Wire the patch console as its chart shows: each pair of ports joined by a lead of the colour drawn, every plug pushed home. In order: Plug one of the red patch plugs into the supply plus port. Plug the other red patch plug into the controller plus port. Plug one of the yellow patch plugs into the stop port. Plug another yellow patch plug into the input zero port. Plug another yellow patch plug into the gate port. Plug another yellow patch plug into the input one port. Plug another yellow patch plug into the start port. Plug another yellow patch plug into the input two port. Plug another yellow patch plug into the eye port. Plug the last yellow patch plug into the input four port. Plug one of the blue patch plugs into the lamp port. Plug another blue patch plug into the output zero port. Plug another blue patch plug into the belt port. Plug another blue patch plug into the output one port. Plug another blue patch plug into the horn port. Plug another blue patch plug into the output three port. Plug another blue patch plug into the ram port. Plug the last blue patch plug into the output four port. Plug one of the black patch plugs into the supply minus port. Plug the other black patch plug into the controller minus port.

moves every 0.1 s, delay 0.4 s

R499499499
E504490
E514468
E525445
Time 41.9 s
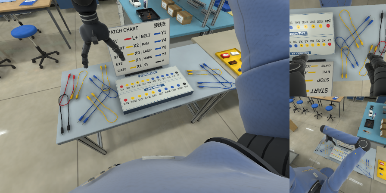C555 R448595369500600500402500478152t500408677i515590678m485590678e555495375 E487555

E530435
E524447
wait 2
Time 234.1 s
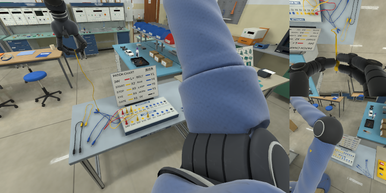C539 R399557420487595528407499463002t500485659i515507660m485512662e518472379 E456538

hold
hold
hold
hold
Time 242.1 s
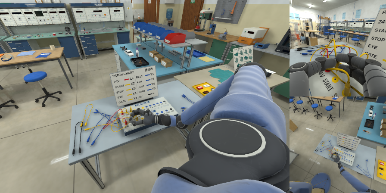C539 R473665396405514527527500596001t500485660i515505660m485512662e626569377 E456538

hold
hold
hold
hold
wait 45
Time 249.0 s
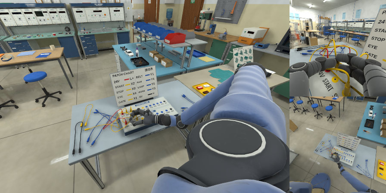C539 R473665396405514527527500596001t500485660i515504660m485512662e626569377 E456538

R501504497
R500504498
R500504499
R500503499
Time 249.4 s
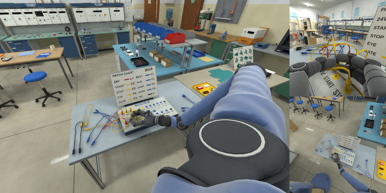C539 R474666396406516529529502596001t500485660i515504660m485512662e626570377 E456538

R500498499
hold
hold
R500499498
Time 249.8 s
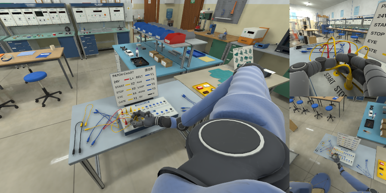C539 R474669395406517529530503596001t500485660i515504660m485512662e625570377 E456538

hold
hold
hold
hold
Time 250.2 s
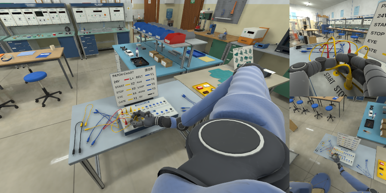C539 R474669395406517529530503595001t500485660i515504660m485512662e625570377 E456538

hold
hold
hold
hold
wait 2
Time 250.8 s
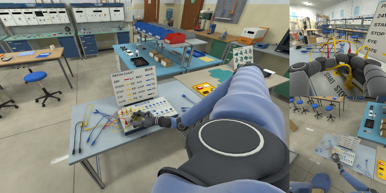C539 R474669395406517529530503595001t500485660i515504660m485512662e625570377 E456538

hold
hold
hold
hold
hold
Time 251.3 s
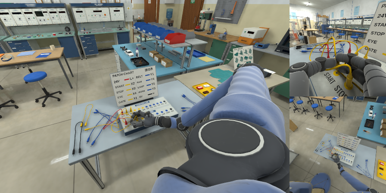C539 R474669395406517529530503595001t500485660i515504660m485512662e625570377 E456538

hold
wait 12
R501497498
R502495498
hold
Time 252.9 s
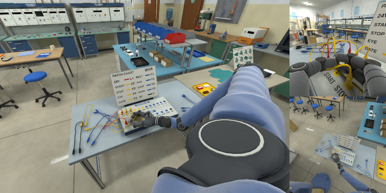C539 R474669395406517529530503595001t500485660i515504660m485512662e625570377 E456538

hold
hold
hold
hold
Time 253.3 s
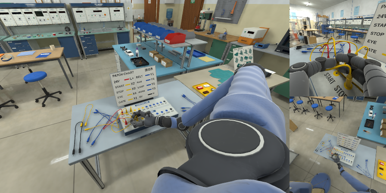C539 R475668395406517529530503595000t500485660i515504660m485512662e626570377 E456538

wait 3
R500499500
R499499501500501501500
hold
R500499500
R500500499
R500501499
R500502499
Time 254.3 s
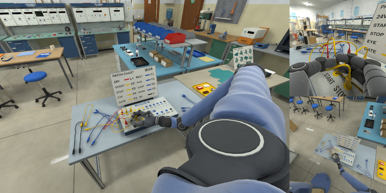C539 R475668396406516529530503595000t500485660i515504659m485512662e626570377 E456538

R500502498e501505498
R500502498
R500503499
R499498499
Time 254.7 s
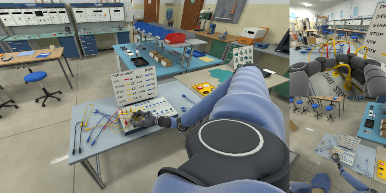C539 R475668396406516529530503595000t500485660i515504659m485512662e625571378 E456538

hold
hold
hold
hold
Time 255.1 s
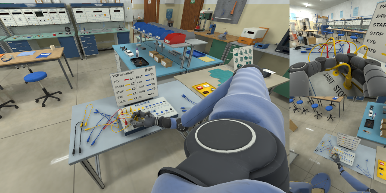C539 R475669396406516529530503595000t500485660i515504659m485512662e625572377 E456538

hold
R500497499
R500495499500500499500
R500495498499500496500
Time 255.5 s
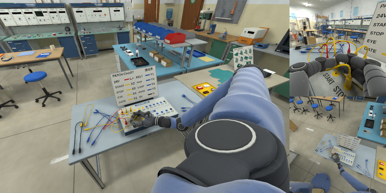C539 R474669396406516529530503595000t500485660i515504659m485512662e626572377 E456538

R500497497498499494500
R500498497498499494500
R499498498498499494500
R499498499498500494500
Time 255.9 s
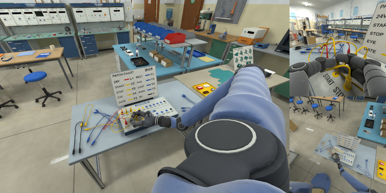C539 R474668396406518529530503595000t500485660i515504659m485512662e626571376 E456538

R500498498499500494500
hold
hold
hold
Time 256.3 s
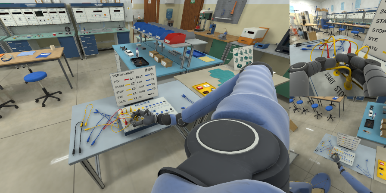C539 R474668395407526528530504595000t500485660i515504659m485512662e630567374 E456538

hold
hold
R499498499499499498500
R499499498498499496500
R500499498498500497500
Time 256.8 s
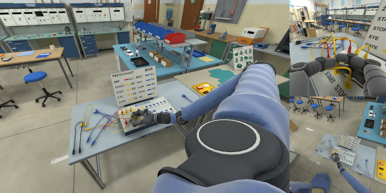C539 R474668395409531528530503595000t500485660i515504659m485512662e631566373 E456538

R500500498
R500500499
R500500499
R500501499
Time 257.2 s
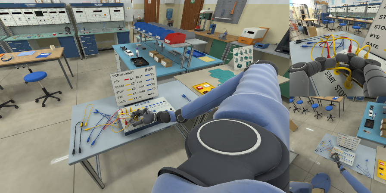C539 R474668395410534526529504596000t500485660i515504659m485512662e632565372 E456538

R500501498
R500501498
R500498499
hold
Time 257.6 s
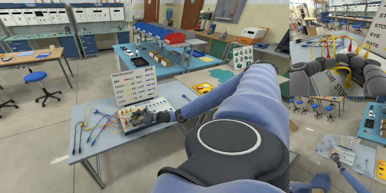C539 R474669395410535526530504595000t500485660i515504659m485512662e632565372 E456538

hold
hold
hold
hold
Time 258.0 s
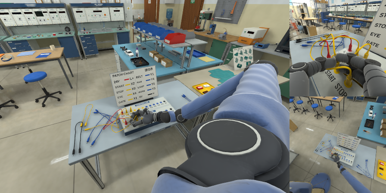C539 R474669395410535526529504595000t500485660i515504659m485512662e632565372 E456538

hold
R500498498
R500499497
hold
R500500498
R500501499
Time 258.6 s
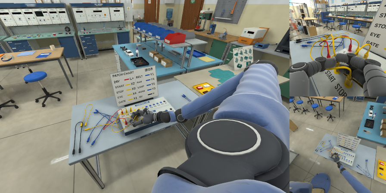C539 R474669395410535526530504595000t500485660i515503659m485512662e632565372 E456538

R500501499
R500502499
R500502499
R500502498
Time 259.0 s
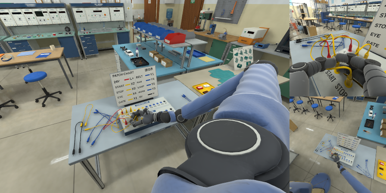C539 R474669395410535526529504595000t500485660i515503659m485512662e632565372 E456538

R500502498
hold
hold
hold
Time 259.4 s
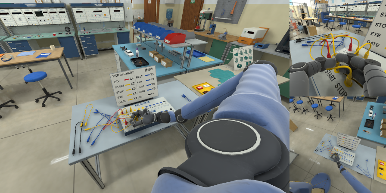C539 R474670395410535526529504596000t500485660i515504659m485512662e632565372 E456538

R500498499500500500500
hold
hold
hold
Ri500492495m500485492
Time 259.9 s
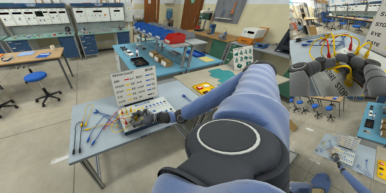C539 R474670395410535526529504596000t500485660i515503659m485512662e631565372 E456538

Rt500507495i500501498m500493495
Rt500497497i500510499m500505497
Rt500491499i500517500m500510498
Rt500490500i500518501m500511499
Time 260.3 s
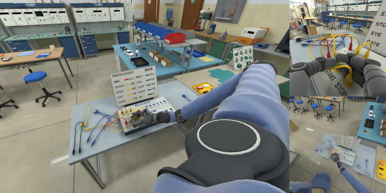C539 R474670395410535526529504596000t500485660i515503659m485512662e632565372 E456538

Rt500490501i500512502m500510501
Rt500497500i500505501m500507500
hold
R500499498t500502500i500499500
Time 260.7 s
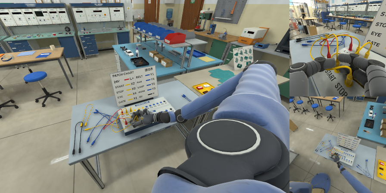C539 R474670395410535526529504596009t500483658i515512658m485515659e632565372 E456538

R500500498m500501500
R499499499501498500500m500499500
R499498499501497500500
R500498500501496500500m500498500
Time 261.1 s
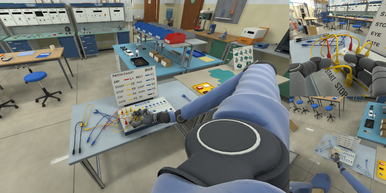C539 R474670395410535526529504596027t500475658i515523660m485526660e632565372 E456538

R500498500501494500500m500498501
R499498499501494500500m500498501
R499498499501494500500
R499498499502494500500m500499500
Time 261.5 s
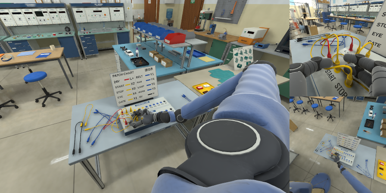C539 R474670395409535524527504596025t500476658i515522660m485525660e632565372 E456538

R499497500502494500500
R498497499501495500500
hold
R499498499500499500500
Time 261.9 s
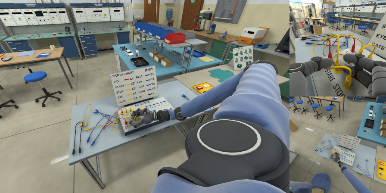C539 R474670395408534518520502598024t500476659i515522660m485524660e632565372 E456538

R500498499500499500500
R500498499
hold
hold
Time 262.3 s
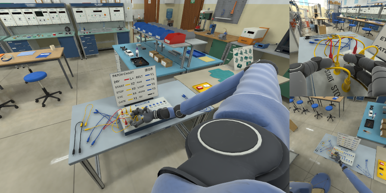C539 R473670395407534511512500599024t500476659i515522660m485523660e632564372 E456538

Rt500505500i500495500m500495500
hold
Ri500495500m500495500
Rt500503500i500495500m500494500
Rt500503500i500495500m500495500
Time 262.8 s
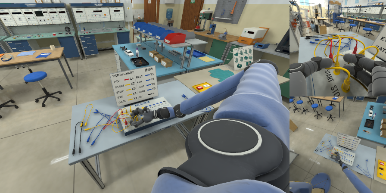C539 R473670395407534510511500599024t500476659i515522660m485523660e632564372 E456538

Rt500503499i500495500m500494499
Rt500504499i500495500m500494499
Rt500504500i500495500m500495500
Rt500501500i500495500m500500501
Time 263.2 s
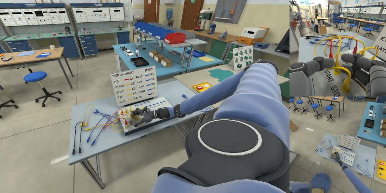C539 R473670395407534510511500599014t500481659i515517660m485517660e632564372 E456538

Rt500499499i500495500m500500499
Ri500495500m500500499
Ri500495500
Rt500505498i500498498m500497498
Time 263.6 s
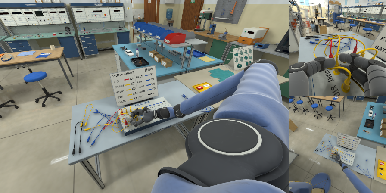C539 R473670395407534511511500599005t500484659i515511660m485512661e632564372 E456538

Rt500511495i500494495m500492496
Rt500516492i500491493m500488494
Rt500515491
Rt500515491i500491495m500487494
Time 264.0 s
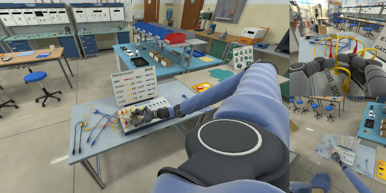C539 R473670395407534510511500599004t500483659i515506660m485512660e632564372 E456538

Rt500516490m500486493
hold
hold
R500499499
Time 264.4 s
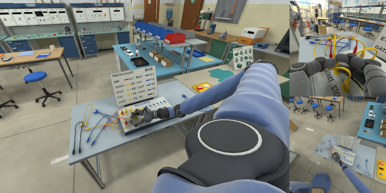C539 R473670395407534510511500599001t500485659i515503658m485512660e632564372 E456538

R500501499
R500503499
R500505499
R500506499
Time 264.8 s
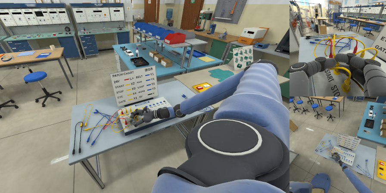C539 R473670395407534510511501599000t500485659i515503659m485512660e632564372 E456538

R500507499
R500508499
R500508499
R501508499
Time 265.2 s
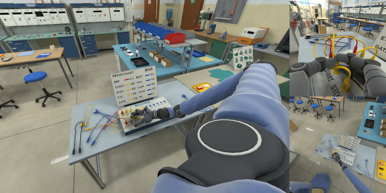C539 R473670396406534511511500599000t500485659i515503659m485512660e632565373 E456538

R501510498
R500499499
hold
hold
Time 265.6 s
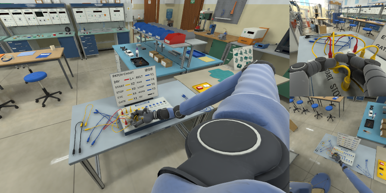C539 R473672396406534510511500599000t500485659i515503658m485512660e631565374 E456538

hold
hold
hold
R501499498t500515491
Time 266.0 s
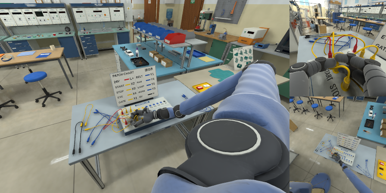C539 R473672396407534510511501599000t500485659i515503658m485511660e631565373 E456538

Rt500508494i500500498m500494496
Rt500498499i500512501m500504499
Rt500492501i500517502m500509500
Rt500491501i500517502m500510500
Rt500492500
Rt500497499i500504500m500503500
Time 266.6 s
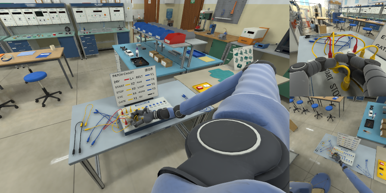C539 R473672396407534511511500599000t500485659i515503658m485511660e631565373 E456538

Rt500500499
R500498498
R501496498t500501500
R502492498
